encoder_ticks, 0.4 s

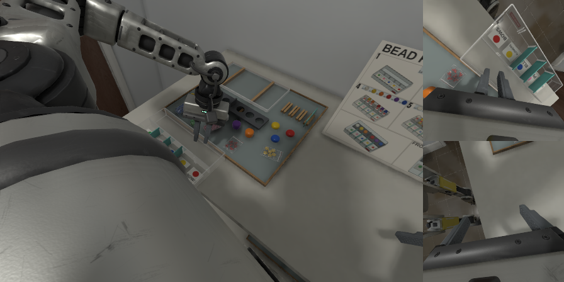R joints 93 55 -116 120 -81 43 -39, 350 -111 943, -4 50 -86, 100 8 0, 110. L joints 87 76 -117 111 -92 73 -105, 300 356 877, -24 -3 -97, -64 76 13, 18. Torso joints 476. Base. Head 50 53. Camera 88 57 1341, 39 46 -80, 77 -64 0
3104,2670,731,3416,1124,2543,1606,110,3034,2910,720,3312,1003,2875,858,18,476,0,0,2048,2617,2648

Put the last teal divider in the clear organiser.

3104,2670,731,3416,1124,2542,1605,110,3016,2770,778,3212,970,2818,1337,18,476,0,0,2048,2617,2648
